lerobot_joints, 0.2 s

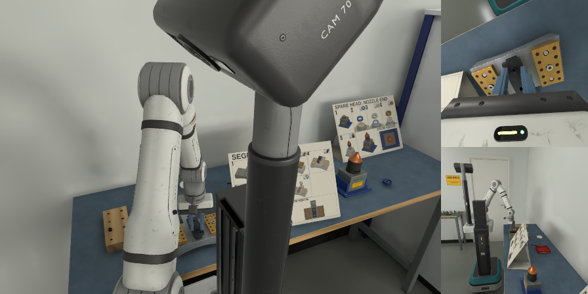R joints 121 29 125 0 25 168, -157 -367 88, -1 -1 -100, 95 -32 0, 22. Torso joints 588. Base. Camera 79 369 806, -36 -81 -47, -91 41 0
{"j1.pos": 120.6, "j2.pos": 29.3, "j3.pos": 125.1, "j4.pos": -0.3, "j5.pos": 24.9, "j6.pos": 168.3, "grip.pos": 20, "t1.pos": 587.7, "forward.pos": 0.0, "left.pos": 0.0, "turn_left.pos": 0.0}

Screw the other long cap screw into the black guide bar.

{"j1.pos": 119.6, "j2.pos": 27.8, "j3.pos": 124.9, "j4.pos": -0.3, "j5.pos": 26.6, "j6.pos": 167.2, "grip.pos": 29, "t1.pos": 587.7, "forward.pos": 0.0, "left.pos": 0.0, "turn_left.pos": 0.0}
